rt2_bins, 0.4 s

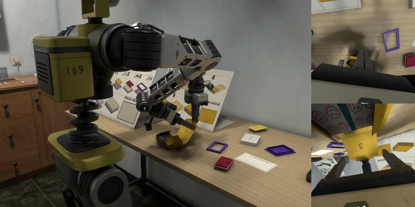R 409 -10 86, 83 -22 -52, 25 97 0, 109. L 457 -22 91, 0 0 -100, -25 -97 0, 1. Base. Camera -330 -755 461, 60 76 -27, 78 -62 -1

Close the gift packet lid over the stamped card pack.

0 106 134 132 131 136 128 8 128 128 128 128 128 128 243 128 128 128
